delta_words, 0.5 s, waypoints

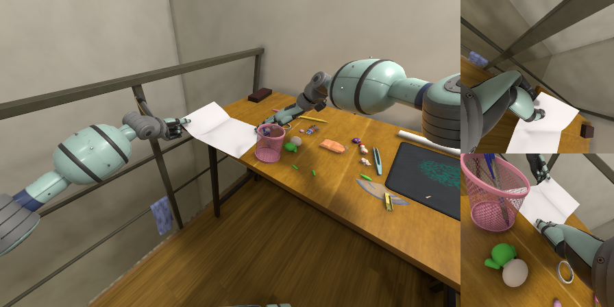R 199 384 574, 10 99 -3, -92 11 39, 30, tips 55 104 74, 27 143 97, 4 154 102, -17 145 98. L -171 349 617, 71 15 68, 54 -74 -39, 8, tips 15 -30 125, 15 -61 126, 6 -44 74, -10 -40 66. Camera 1124, 0 62 78, 100 0 0

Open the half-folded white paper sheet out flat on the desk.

R right 2 down 6 near 1 tipnear 1 tipright 2 close 4t501500500i500500500m499492509r500499501 L up 19 away 1 tipaway 1 tipleft 1 close 8t500489500i502512499m500500500r500500500
